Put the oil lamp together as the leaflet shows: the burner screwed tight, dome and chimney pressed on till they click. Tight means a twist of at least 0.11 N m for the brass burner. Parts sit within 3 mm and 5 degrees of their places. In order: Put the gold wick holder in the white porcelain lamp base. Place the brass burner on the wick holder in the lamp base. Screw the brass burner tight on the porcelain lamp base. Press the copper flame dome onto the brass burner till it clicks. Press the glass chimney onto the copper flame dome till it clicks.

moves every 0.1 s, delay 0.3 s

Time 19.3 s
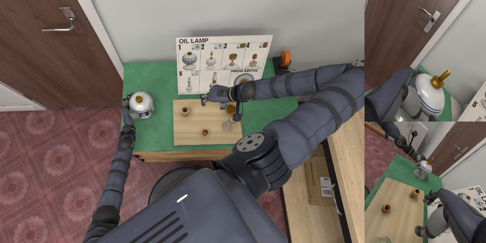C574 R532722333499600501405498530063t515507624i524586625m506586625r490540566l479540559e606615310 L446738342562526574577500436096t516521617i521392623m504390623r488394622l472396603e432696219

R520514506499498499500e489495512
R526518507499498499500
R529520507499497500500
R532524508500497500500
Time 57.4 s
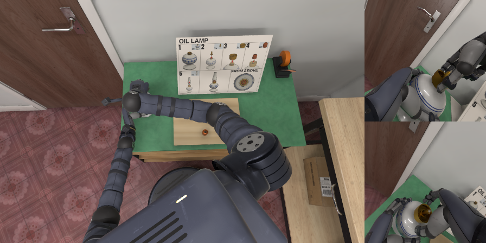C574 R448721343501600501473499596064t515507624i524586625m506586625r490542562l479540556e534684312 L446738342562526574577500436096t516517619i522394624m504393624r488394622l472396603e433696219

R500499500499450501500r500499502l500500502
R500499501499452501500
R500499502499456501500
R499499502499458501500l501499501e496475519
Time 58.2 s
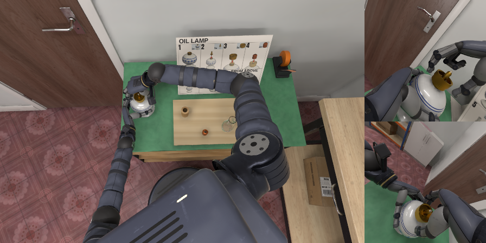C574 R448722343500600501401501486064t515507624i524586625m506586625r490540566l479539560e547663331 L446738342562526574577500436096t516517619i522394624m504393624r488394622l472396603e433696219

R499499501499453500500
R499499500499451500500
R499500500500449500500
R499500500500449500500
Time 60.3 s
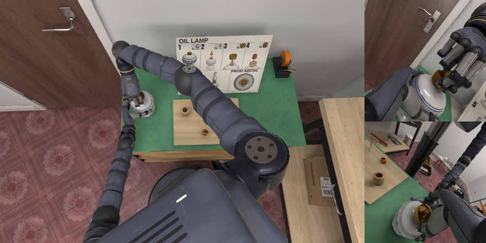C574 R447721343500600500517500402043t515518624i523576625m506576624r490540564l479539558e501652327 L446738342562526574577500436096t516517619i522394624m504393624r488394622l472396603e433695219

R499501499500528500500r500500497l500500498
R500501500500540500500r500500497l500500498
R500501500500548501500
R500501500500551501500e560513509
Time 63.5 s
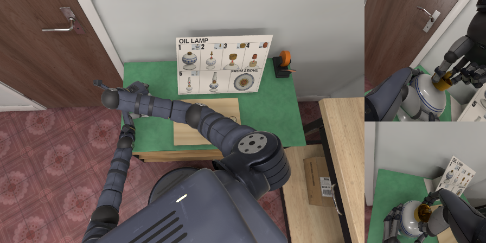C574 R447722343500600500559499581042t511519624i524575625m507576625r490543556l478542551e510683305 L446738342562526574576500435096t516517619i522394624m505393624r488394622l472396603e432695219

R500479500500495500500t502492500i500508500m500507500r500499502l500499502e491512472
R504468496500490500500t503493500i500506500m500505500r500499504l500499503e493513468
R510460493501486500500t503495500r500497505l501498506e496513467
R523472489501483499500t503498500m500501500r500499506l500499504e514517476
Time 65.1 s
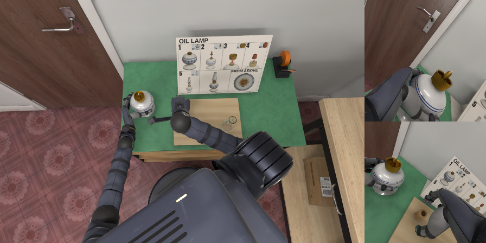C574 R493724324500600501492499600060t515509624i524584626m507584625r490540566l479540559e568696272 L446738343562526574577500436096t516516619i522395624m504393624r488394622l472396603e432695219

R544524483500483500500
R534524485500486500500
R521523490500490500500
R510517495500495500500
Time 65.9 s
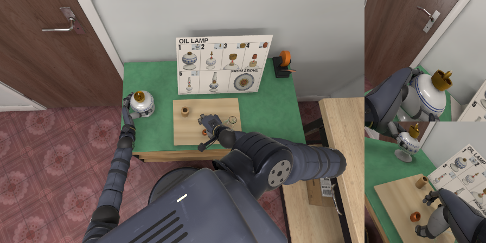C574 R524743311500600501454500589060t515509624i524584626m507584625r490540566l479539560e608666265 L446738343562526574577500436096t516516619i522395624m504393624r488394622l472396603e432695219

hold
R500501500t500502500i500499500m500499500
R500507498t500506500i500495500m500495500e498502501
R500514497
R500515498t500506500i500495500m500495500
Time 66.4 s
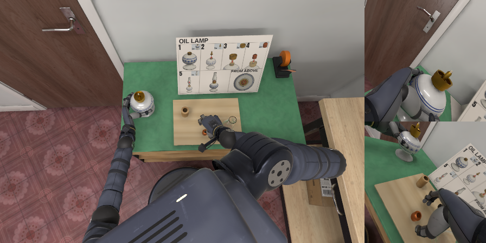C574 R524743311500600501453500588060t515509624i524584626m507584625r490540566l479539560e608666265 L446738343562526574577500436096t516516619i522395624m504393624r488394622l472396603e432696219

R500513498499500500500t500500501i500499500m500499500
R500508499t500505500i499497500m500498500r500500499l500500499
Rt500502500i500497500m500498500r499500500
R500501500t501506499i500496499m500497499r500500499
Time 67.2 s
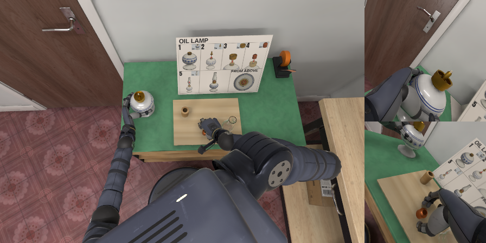C574 R524750310500600500453500588042t515519624i524575625m506576625r490540565l479539559e606669264 L446738343562526574577500436096t516516619i522395624m504393624r488394622l472396603e432695219

Rt500512500i500488500m500488500
Ri500488500
Rt500511500i500487500m500488500
Rt500508500i500494500m500495500
Rt500504499i499497499m500498499r500500499l500500499
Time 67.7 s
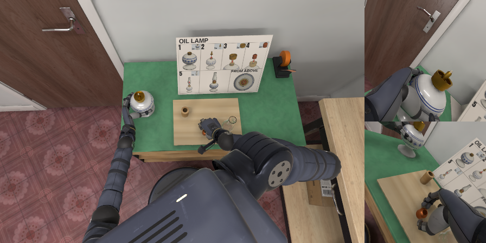C574 R524750310500600500453500588026t515526624i524567626m506568625r490540567l478539560e606669264 L446738343562526574577500436096t516516619i522395624m504393624r488394622l472396603e432695219

Rt502516495i498493497m499494497r500500497l501501498
Rt503527489i498487495m499488494l501500497
R500499500t503530488i498485494m499487494r500500497l501501497
R500492499t503530488i498483494m500484493r500500497
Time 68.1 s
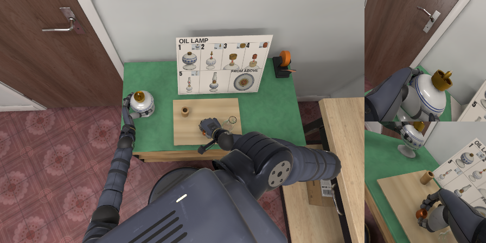C574 R524750310500600500453500588022t515528625i523564626m506565625r490540566l478539559e606669264 L446738343562526574577500436096t516516619i522395624m504393624r488394622l472396603e432695219

R500485499r500500497l501500498 Lt497495502m501503501
R501479499t502521492i498488496m500487495r500500497l500500498
R501478499t502520493i497489497m499488496r500500497l500500498
R500486500l500500498
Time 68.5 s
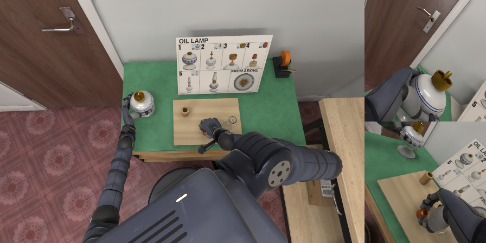C574 R525747310500600500453500588019t515530624i525562625m507565625r490540562l479540556e607667264 L446738343562526574577500436096t516516619i522395624m505393624r488394622l472396603e432695219

Rt502521493r500501497l500501498
R500499500
hold
R499498501r500501499l500501498
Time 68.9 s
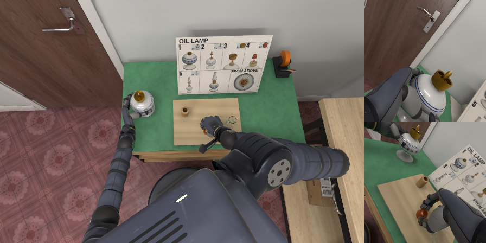C574 R525741309500600500453500588019t515529624i524563626m506565625r490540559l479540554e609664266 L446738342562526574577500436096t516517619i522395623m505393624r488394622l472396603e432695219

R492488505500499500500
R483476510500497500500
R471473514500494500500r499501499e489508532
R460476517500492500500e480517537
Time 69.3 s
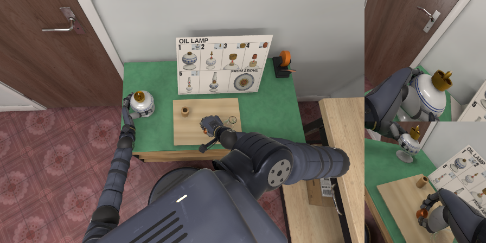C574 R523738310500600500453500588019t515529624i524563626m506565625r490541557l478541551e609664267 L446738342562526574577500436096t515518619i522395623m505393624r488394622l472396603e432695219

R456478519500492500500e472524535 Lt499494502m500503500
R456479520500493500500e467525532
R455480519500494500500e462525529
R455482519500494500500
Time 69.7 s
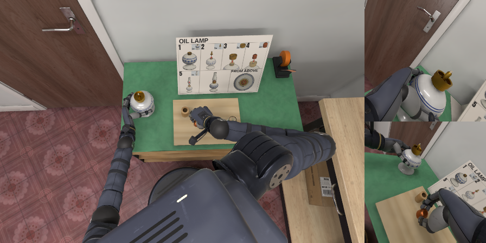C574 R510729317500600500445500584019t515529624i523563626m506565625r490542556l478542551e604668278 L446738343562526574577500436096t515518619i522395624m505393624r488394622l472396603e432695219

R456482520500493501500
R457480520500493501500
R457478519500494500500t501522493m500488495r500501499
R456477518500494500500t501521493
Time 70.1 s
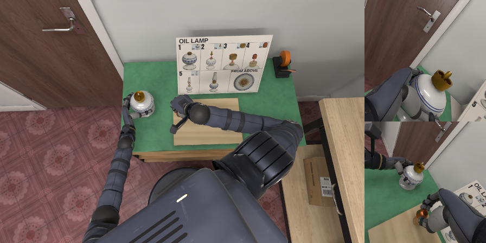C574 R490720325501600500437500578019t515529624i523563626m506565625r490542556l478542551e587679291 L446738342562526574577500436096t516517619i522395623m505393624r488394622l472396603e432695219

R455479518500493501500
R454481518500493501500
R455483518500493500500t502523492
R457486517500493500500t502526491i498487496m499486494
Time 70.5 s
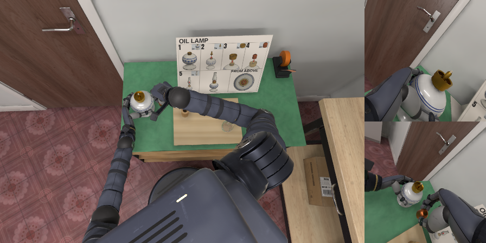C574 R471711334500600500429500571019t515529624i523562626m506565625r490543556l478542551e567685303 L446738342562526574577500436096t516517619i522395623m505393624r488394622l472396603e432695219

R465498513500494501500t503528489i498486495m499485493
R476509508500495501500t503530488i498485494m499484493
R489511505
R498508502
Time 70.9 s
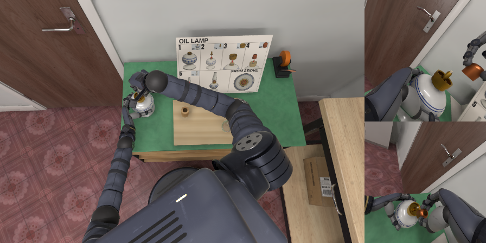C574 R450705342501600499421501562019t515529624i524562626m506564625r490543556l478542551e543683313 L446738343562526574577500436096t516517619i522395624m505393624r488394622l472396603e432695219

Rt502526490i498488496m500486494
R501502500t502521493i498491497m501488495
hold
Rm500488495
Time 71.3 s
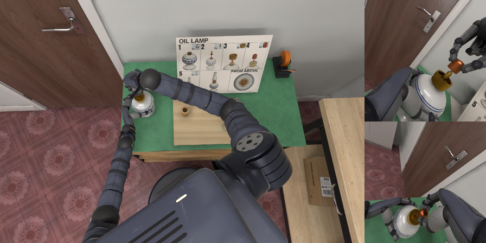C574 R447708344500600500420500560018t515529624i524561625m505564625r490543556l478542551e542684313 L446738342562526574577500436096t516517619i522395623m505393624r488394622l472396603e432695219

hold
hold
R500503499502500500500
R500507497504500499500
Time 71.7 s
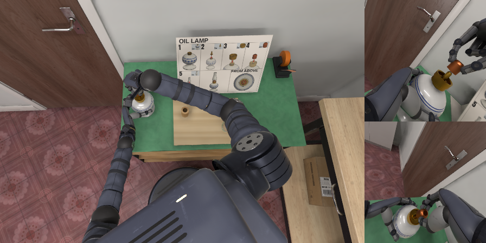C574 R447709344500600500420500560019t515529624i524561625m506564625r490543556l478542551e542684313 L446738342562526574577500436096t516517619i522395623m505393624r488394622l472396603e432695219

R500512498503500499500
R499516500
R499515500
R500510499
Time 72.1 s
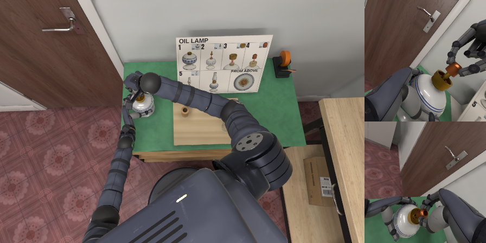C574 R447711343501600504420499560019t515529624i524561625m506564625r490543556l478542551e542685312 L446738342562526574577500436096t516517619i522395623m505393624r488394622l472396603e432695219

R500506500
R500505500
R500504500
R500505501t502523493i498490497
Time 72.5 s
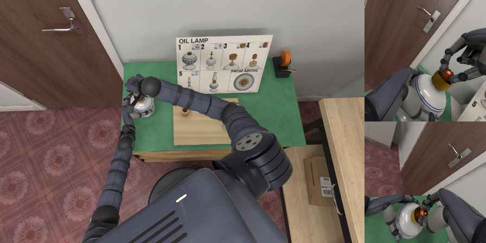C574 R447716343501600503420499560019t515529624i524561625m506564625r490543556l478542551e543686310 L446738342562526574577500436096t516517619i522395623m505393624r488394622l472396603e432695219

Rt503526491i498489496m500486494
Rt503529489i497487496m500485494
Rt503531488i497487495m499485493
R501504501
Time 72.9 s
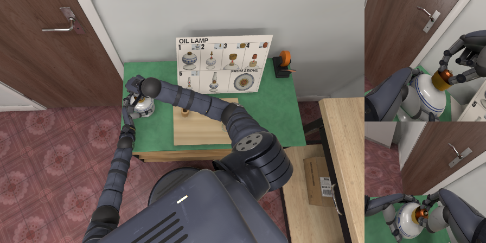C574 R447717343501600504420498560018t515529624i524561625m507564625r490543556l478542551e543686310 L446738342562526574577500436096t516517619i522394623m505393624r488394622l472396603e432695219

Rt503527490i498489496m499487494
Rt502520494i499493498m501490496
R501503501t501515496i499495498m501492497
Rt501511497i499496499m501494498
R501502501t500509498i499497499m500495498
R501500501t500507499i499498500
R500499502t500506499m500496499r500500501l500500501
R500498501t500505499i500498499m500496499r500499502l501500502
R501496501t500505499m500497499r500499503l501499502
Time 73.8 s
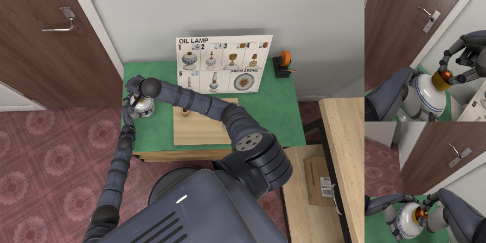C574 R447717343501600504420499560020t515528624i524562626m506565625r490543556l478542551e543686310 L446738342562526574577500436096t516517619i522394623m505393624r488394622l472396603e432695219

Rt500504499i500498499l501499502
R500496501r500499502l500499502
Rm500497499r500499502
Rt499504499l500500502
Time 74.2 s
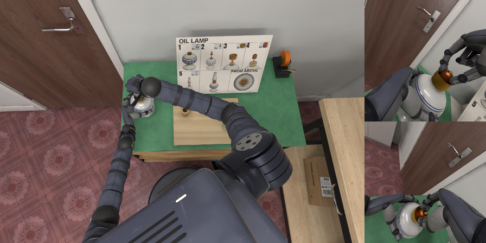C574 R447716343501600503420499560022t515527625i524563625m507565625r490542558l479541553e543686310 L446738343562526574577500436096t516517619i522395623m505393624r488394622l472396603e432695219

Rr500500502
Rm500499500
Rt500502500i500499500
Rt500501500m500499500r500500499
R500500500t500499500i500501500m500501500l500500499
R500499500t500498500i500502500m500502500
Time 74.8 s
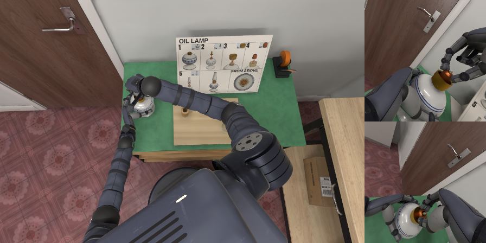C574 R447715343501600504420499560020t515528625i524563626m507564625r490541561l478540555e543686310 L446738342562526574577500436096t516517619i522395623m505393624r488394622l472396603e433695219

R500496500t500496500i500504500m500504500
R501486500t500495500i500505500m500505500
R505476498t500489500i500513500m500512500r500500502l501499502
R518473496500501500500t500488500i500515500m500514500l501499504
R532477496499502500500
R543491494r500500502l500499502
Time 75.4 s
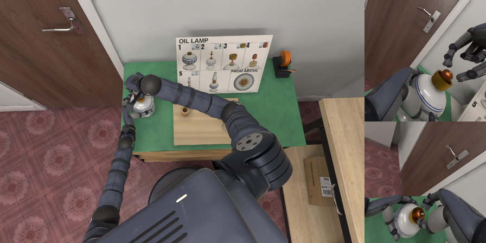C574 R448709343501600504420498560033t515522625i524569626m507570625r490541561l478540555e543685312 L446738343562526574577500436096t516517619i522395623m505393624r488394622l472396603e433695219

R549504493r500500502l500500502e552493495
R552509493499501500500r500500502
R552508493r500500502
R552507491499501500500
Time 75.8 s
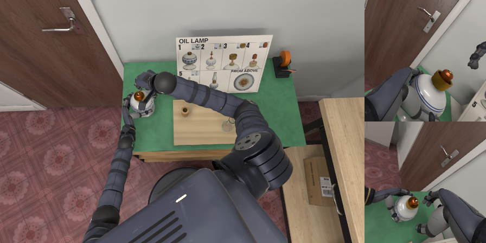C574 R466704340501600503421498562053t515513625i524581626m507581625r490541564l478539558e560682311 L446738342562526574577500436096t516517619i522395623m505393624r488394622l472396603e433696219

R551507490499502500500r500499501
R551506490
R550504491500502499500
R544502491e544447492
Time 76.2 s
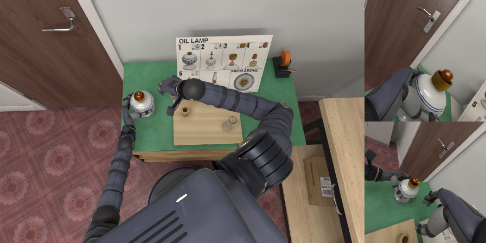C574 R486707336500600502422499563054t515512625i524581626m507581625r490541565l478539560e580676306 L446738342562526574577500436096t516517619i522395623m505393624r488394622l472396603e433696219

R537501491499501500500e535455488
R535501490e528477470
R539502488e525494450 Lt499495502i499509503m499503501
R543501488499501499500e522502436
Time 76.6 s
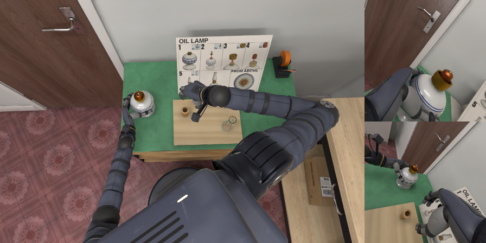C574 R509708331500600502424498565054t515512625i524581626m507581625r490540566l478539560e606652298 L446738343562526574577500436096t516517619i522395623m505393624r488394622l472396603e432696219

R548500487499502499500e517502427
R550499485e511498422
R550500482500501499500e503495423
R549503481500502500500e493498425
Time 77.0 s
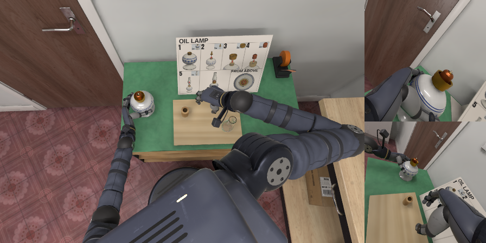C574 R527708326499600501425499566054t515512625i524581626m507581625r490540566l478539560e615651271 L446738343562526574577500436096t516519618i522395624m504394624r488394622l472396603e433696219

R539508484e486505440
R524512489e487507463
R511511495499500499500e491508483 Li499509502m500501500
R504506499e493510492
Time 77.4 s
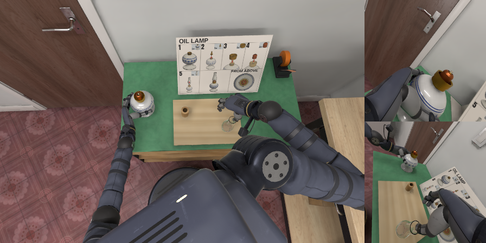C574 R548710317499600501427499568054t515512625i524581626m507581625r490540566l478539560e613650239 L446738342562526574577500436096t516519619i522395624m504394624r488394622l472396603e433696219

Re496507496
Li499508502m500502500
hold
hold
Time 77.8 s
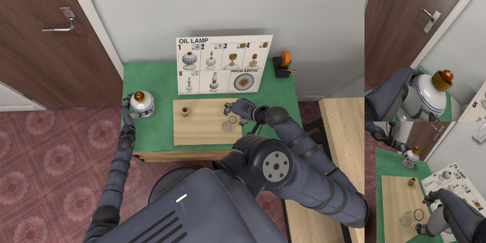C574 R551713316500600500427500568054t515512625i524581626m507581625r490540566l478539560e610653234 L446738343562526574577500436096t516519619i522395624m504393624r488394622l472396603e433696219

R500513500e489516493
R500525500e478530487
R500527499e476530487
R500523499e479523489
R500515500e484516493
